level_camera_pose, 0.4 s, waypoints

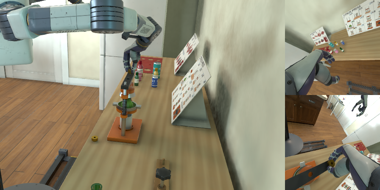R -29 362 1176, 0 100 -2, -55 1 83, 18, tips 15 29 124, 24 61 125, 6 63 126, -10 40 59, -21 40 53. L -294 253 1604, 0 100 1, -90 1 -43, 52, tips 15 -13 124, 24 -80 125, 7 -80 125, -10 -40 66, -21 -39 60. Base. Camera 636, 2 38 93, 100 -7 0
R493591544500600498445501583018t500500500i500500500m500500500r500500500l500500500 L426563651500600501410501457052t500500500i500500500m500500500r500500500l500500500 B500500500

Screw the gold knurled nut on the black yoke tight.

R493591544499600499515501599004t502520494i498490497m500487495r500502498l500502497 L427564651500600500410500456053
